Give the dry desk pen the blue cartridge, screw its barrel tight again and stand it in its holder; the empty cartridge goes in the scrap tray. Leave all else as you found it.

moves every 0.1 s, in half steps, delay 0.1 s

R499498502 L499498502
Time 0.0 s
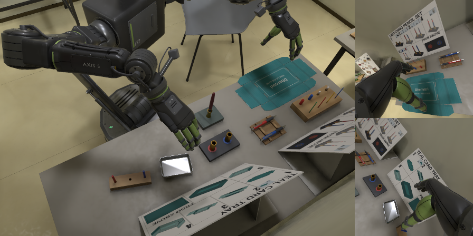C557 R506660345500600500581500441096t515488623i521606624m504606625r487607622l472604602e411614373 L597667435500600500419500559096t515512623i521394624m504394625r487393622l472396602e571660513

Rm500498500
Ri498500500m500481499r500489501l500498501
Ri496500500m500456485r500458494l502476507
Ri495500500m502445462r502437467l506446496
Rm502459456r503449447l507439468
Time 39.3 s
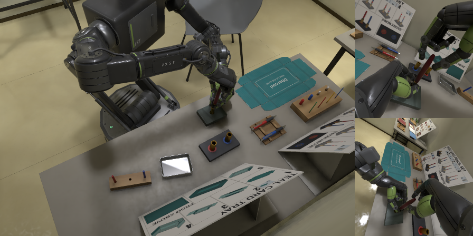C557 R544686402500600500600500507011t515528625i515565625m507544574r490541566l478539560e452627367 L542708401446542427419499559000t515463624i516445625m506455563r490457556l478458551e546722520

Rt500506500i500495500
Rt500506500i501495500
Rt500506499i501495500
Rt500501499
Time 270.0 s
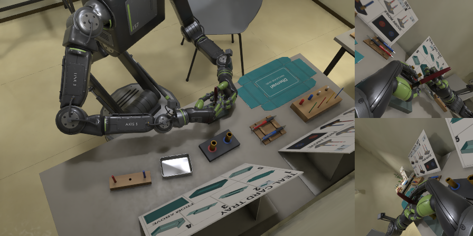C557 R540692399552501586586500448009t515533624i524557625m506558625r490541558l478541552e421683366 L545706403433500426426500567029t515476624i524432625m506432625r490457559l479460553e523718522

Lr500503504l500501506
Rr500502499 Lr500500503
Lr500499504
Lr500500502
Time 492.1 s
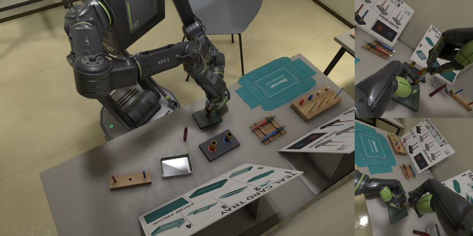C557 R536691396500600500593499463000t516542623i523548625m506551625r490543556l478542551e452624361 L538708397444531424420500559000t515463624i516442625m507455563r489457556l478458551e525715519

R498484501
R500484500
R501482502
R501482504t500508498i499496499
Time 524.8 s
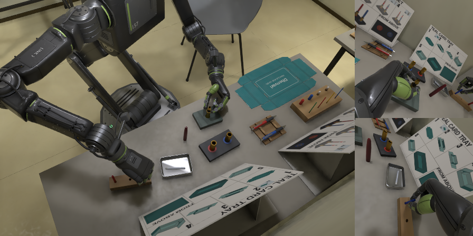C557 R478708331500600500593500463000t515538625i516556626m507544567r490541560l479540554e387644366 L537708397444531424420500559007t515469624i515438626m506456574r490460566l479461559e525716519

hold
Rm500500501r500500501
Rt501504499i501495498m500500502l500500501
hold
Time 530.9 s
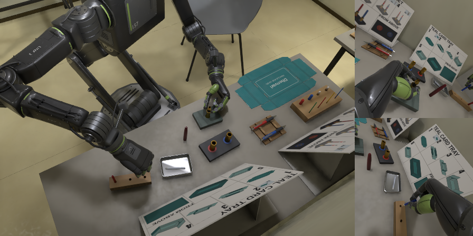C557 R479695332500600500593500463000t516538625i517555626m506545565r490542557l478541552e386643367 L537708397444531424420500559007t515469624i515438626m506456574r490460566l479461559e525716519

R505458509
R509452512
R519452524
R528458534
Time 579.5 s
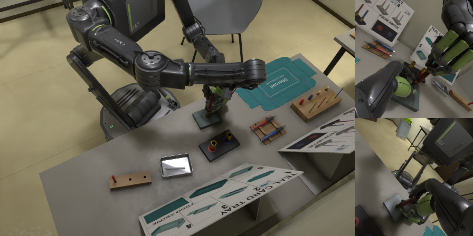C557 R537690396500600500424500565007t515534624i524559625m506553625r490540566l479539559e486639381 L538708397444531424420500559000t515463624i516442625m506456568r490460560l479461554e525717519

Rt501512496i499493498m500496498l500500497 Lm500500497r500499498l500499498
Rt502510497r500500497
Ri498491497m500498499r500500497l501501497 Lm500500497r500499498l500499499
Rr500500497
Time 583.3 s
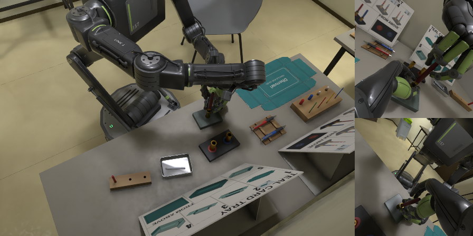C557 R537690395500600500424500565024t514527624i524566625m506566625r490540566l479539559e485639380 L537708397444531424420500559006t515468624i515438625m507457574r490460566l479460559e525717518

hold
Ri500496500m500495500 Li501504500
Rt500503500i500495500m500495500 Lt500495500i501504500
Rm500495500 Lt500498499i500502499
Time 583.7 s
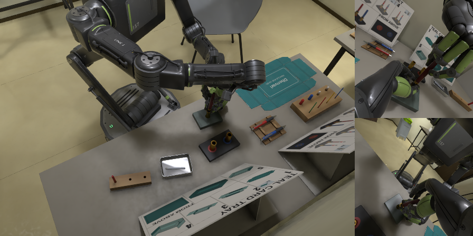C557 R537690395500600500424500565015t515531624i524562625m506561625r490540566l479539559e485639380 L537708397444531424420500559001t515465625i516441626m507457574r490460566l479461560e525717518

Rt500503500i500495500m500495500 Lt501493498i501506498m500500498r500500499l500500499
Rt500503500i500495500m500495500 Lt501489496i501510496m500500497r500500497l501500497
Rt500499500i500495500m500499500 Lt501488496i502511496m500500497
Ri500495500 Lt501488496m500500497r500500497l501499497
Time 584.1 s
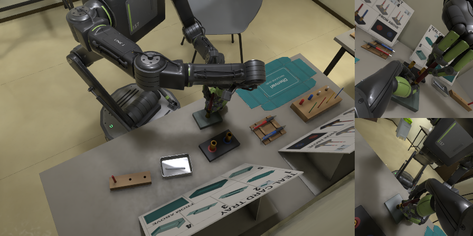C557 R537690395500600500424500565008t515533624i524556625m506556626r490540566l479539559e485639380 L537708396444531424420500560000t515463624i516442625m507456572r490460564l479461558e525717518

Rt500501500i500496500m500498499 Lm500500497r500500497l501499497
Rt500506499i499499499m500496498 L501498502m500500497
Rt501511497i499498498m500494497r500500497l500500498 Lm500500497r500499497l500500498
Rt501509497m500495498l501500497
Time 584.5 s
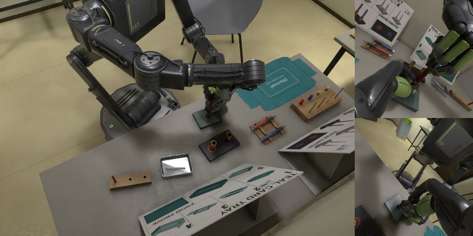C557 R536690395500600500424500565006t515533624i524553625m506556625r490540566l479539559e485639380 L537708396444531424420500560000t515463624i516443625m507456568r490460561l479460554e525717518

Rt500508498i499497499r500500497 Lm500500497r500499497l500500498
Rr500500497l501501497
Rm499494498r500500497 Lm500500497r500499498l500499498
Rr500500497l500500498
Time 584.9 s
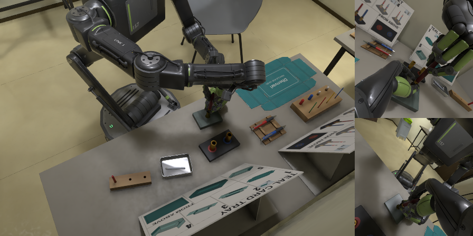C557 R536690395500600500424500565005t516534624i523553625m507556625r490540561l479539556e485639380 L537708396444531424420500560000t515463624i516443625m507456565r490459558l479460552e525717518

R498498501500506500500r500501497l500500498
R499498502500520500500 Lm500499498r500499499l500499499
R499498502500536500500e480496480
R498498501499550498500i500498499r500501498l500501498
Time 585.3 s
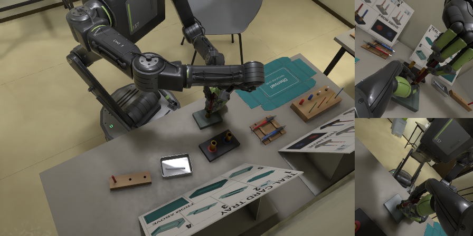C557 R537690396500600500431500573005t515534624i523553625m506555626r490541558l479540553e484639379 L537708396444531424420500559000t515463624i516443625m507455563r490458556l478459551e525717518

R498498501499558498500
R498498501500562500500t500510497i500497499m500494497
R498496501500562500500t500511497m500493497r499501499l500501499e453498463
R498498499500562500500t500512497 Le502504499
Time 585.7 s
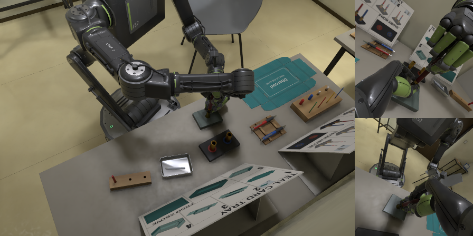C557 R536690395500600499469501595005t515534624i524553625m506555626r490541557l479541552e476640372 L537708396444531424420500559000t515463624i516443625m507455562r490457556l478458551e525716519

R500498500500562500500i499497499r499501499e446496467
R498498501502562499500m500492496r500501499l500501500 Le501508498
R500496500499562498500t500511496e445488471
R498500501499562498500
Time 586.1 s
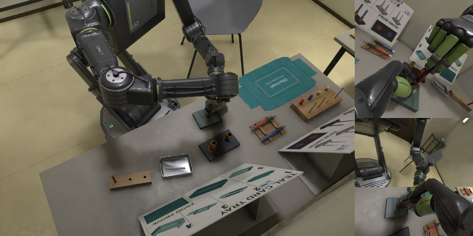C557 R536690395499600500516500599005t515534624i524553625m507556626r490543556l478542551e464639364 L537709396444531424420500560000t516463624i516443625m507455562r490457556l478458551e525716519

R501498502499562498500
R498500501500560500500e455480485
R498498501500560500500
R499496502500562500500
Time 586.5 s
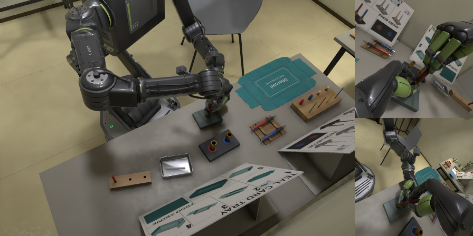C557 R536690395499600500559500581005t515534624i524552625m507556626r490543556l478542551e453635360 L537709396444531424420500559000t516463624i516443625m507455562r490457556l478458551e525716519

R501498502500562500500
R499498502500562500500e478454502
R499498504500562500500
R499498504498562501500
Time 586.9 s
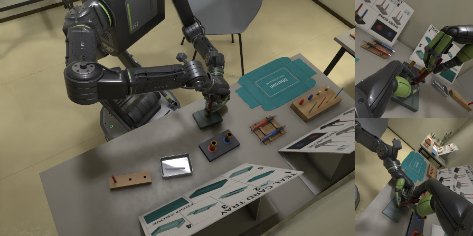C557 R536690395499600500589500545005t515534624i524552625m507556626r490543556l478542551e446628359 L537708396444531424420500560000t516463624i516443625m507455562r490457556l478458551e525716518

R499498502498562501500
R499498502500562500500
R501498502500562500500
R501498502500564500500
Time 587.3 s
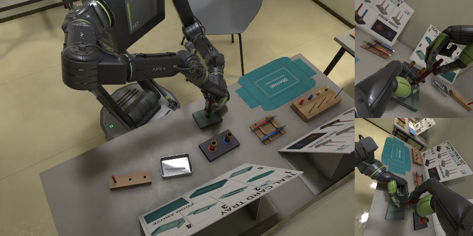C557 R536690395499600500600501500005t515534624i524552625m507556626r490543556l478542551e447618362 L537708396444531424420500560000t516463624i516443625m507455562r490457556l478458551e525716518

R501498502500564500500t501511496i499498499m498491495
R501498504500562500500e541484520
R501498504500562500500
R501498502500562500500t500509498i500498500m500493497
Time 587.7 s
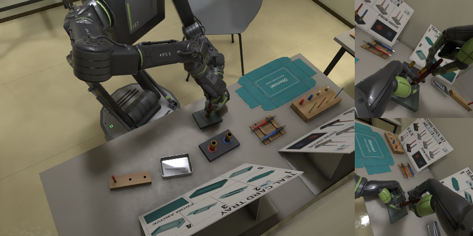C557 R536690395500600501589500454004t516535624i523553625m505555625r490543556l478542551e454615365 L537708396444531424420500560000t515463624i516443625m507455562r490457556l478458551e525716518

R499498502500562500500t499507498i500499499m500494497e550488530
R499498502498562501500
R499498502498562501500
R501498502500562500500
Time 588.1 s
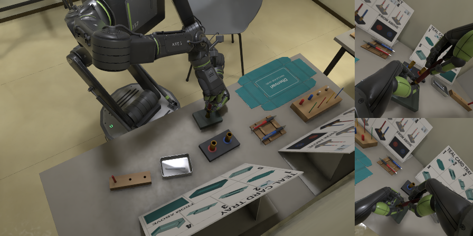C557 R537690395500600500558500419005t515535624i524554625m506555625r490543556l478542551e464612371 L537708396444531424420500560000t515463624i516443625m507455562r490457556l478458551e525716518

R501498502500562500500e547498535
R499498502501562502500
R499498502501562502500
R501498502500560500500
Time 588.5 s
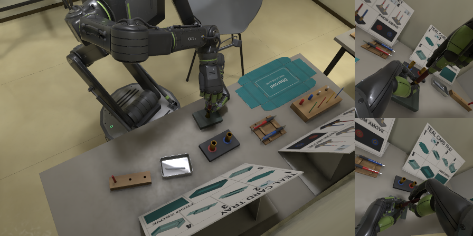C557 R537690396500600501514501401005t515535624i524554624m506555625r490543556l478542551e474612378 L537708396444531424420500560000t515463624i516443625m507455562r490457556l478458551e525716518

R499498502498560501500e535510530
R499498502500560500500
R499498502500560500500
R500498500500562500500
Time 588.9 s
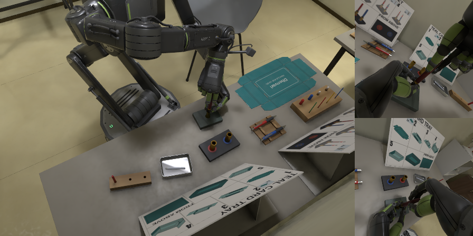C557 R537690396501600501468501405005t515535624i524554624m506555625r490543556l478542551e482615384 L537708397444531424420500560000t515463624i516443625m507455562r490457556l478458551e525716518

R500498500500554500500
R500500500500540500500t499509498m500493497 Lt502488496i501509497
R498500501500526500500t499507498e511504509
hold
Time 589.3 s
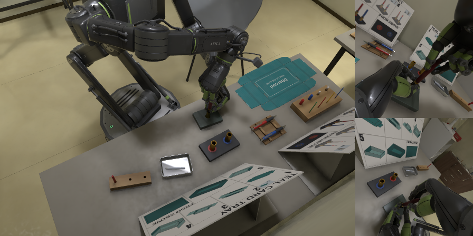C557 R537690396500600500436501423005t515535624i524554624m506555625r490543556l478542551e487620387 L537709396444531424420500559000t516463624i516443625m507455562r490457556l478458551e525716518

R498498501500502500500
Ri500499500
hold
Rt499504499m500497499 Lt501494498i501505499
Rt500499500i500500499m500499500 Lt500499500i500500501
Rt500498500i500502500m500502500 Lt500502500i500498500
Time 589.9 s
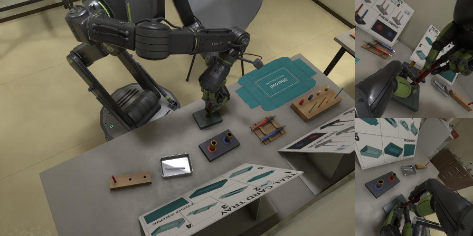C557 R537690396500600500434500425005t515534624i524553625m506555626r490543556l478542551e487619388 L537708397444531424420500559000t516463624i516443625m507455562r490457556l478458551e525716519

Rt500496500i500505500m500504500 Lt500503500i499497499
Rt500492500i500511501m500512500r500499502l500499501
Ri500510501m500511500r500498506l501498505
Rt500497500i500508501m500507500r500498506l500499503 Lt500502500m500500502r500501502l500501501
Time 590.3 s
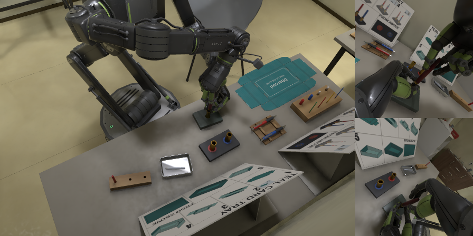C557 R537690396500600500434500425019t515528624i524561625m506563626r490542557l478542552e487619388 L538708397444531424420500559004t515467624i516440625m507455562r490457556l478458551e525716519

Rr500497504l501498505 Li500499501m500501507r500501504l501502505
Rr500500504l500499504 Li500499501m500501505l500501504
Lm499501507r500501506l501502504
R498498501500490500500r500501503l500500502 Li500499500m499500505r500501505l500501504
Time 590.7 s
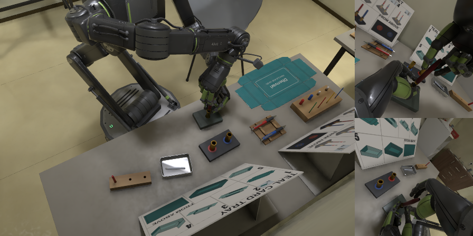C557 R537690396500600500434500425025t515526624i524566626m506567626r490540563l478539558e487619388 L538708397444531424420500559006t515468624i516438626m507456568r490458560l478460555e525716519

R498498501500474500500r500500502 Lm499500505r500501505l501501504
R498498501500454500500l501500501 Lm500500502r500500502
R498498501500434500500 L499498502m500500502r500500501
R498498501500422500500e466476474 Lr500500501
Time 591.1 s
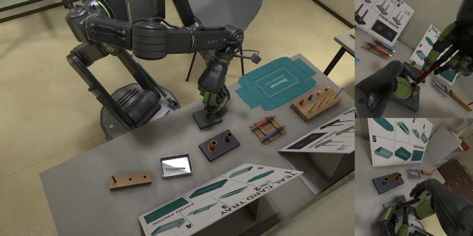C557 R537690396500600500456500410025t515526624i524566626m506567626r490540566l479539559e485618387 L537708397444531424420500559006t515468624i516437625m506457573r490459565l479461559e525716519

R498498501499418498500 L499498502
R496498501499418498500 Ll500500501
R498498501500418500500e448486462
R498498501500418500500
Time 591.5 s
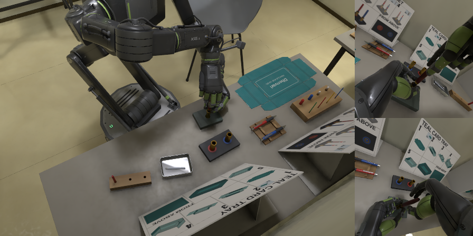C557 R537690396500600500517500401025t515526624i524566626m506567626r490540566l479539559e477613380 L537708397444531424420500559006t515468624i516437625m506457574r490460566l479461559e525716519

R496498501500418500500
R496498501500418500500e435504458
R498498501502418499500
R498498501502420499500e436512463
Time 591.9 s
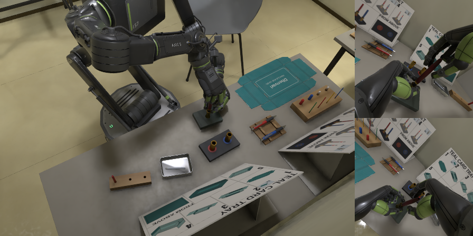C557 R537690396499600500572500431025t515526624i524566626m506567626r490540566l479539559e464613371 L537709397444531424420500559006t515468624i516437625m506457574r490460566l479461560e525716519

R500498500500418500500
R500498500500422500500
R498500501502428499500e460512482
R498498501502432499500
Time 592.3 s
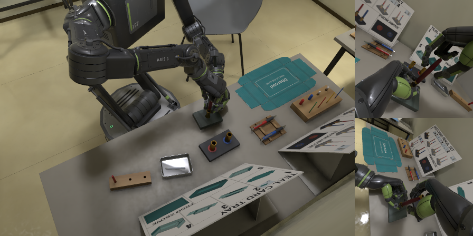C557 R536690396499600500599501484025t515526624i524566626m506567626r490540566l479539559e451616364 L537708397444531424420500559006t515468624i516437625m506457574r490460566l479461560e525716519

R500496500499436498500
R502496499499438498500e487542483
R502498499500436500500
R500500500500434500500
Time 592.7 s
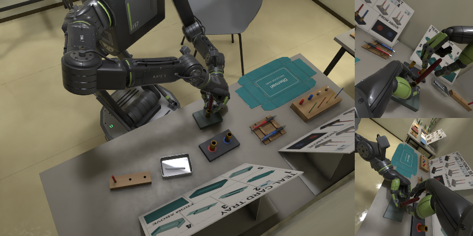C557 R537690395500600500595500532025t515526624i524566626m506567626r490540566l479539559e446621361 L537708397444531424420500559006t515468624i516437625m506457574r490460566l479461560e525716519

R499498502500430500500
R499498502500424500500
R499498502500418500500e546540508
R499498502500416500500
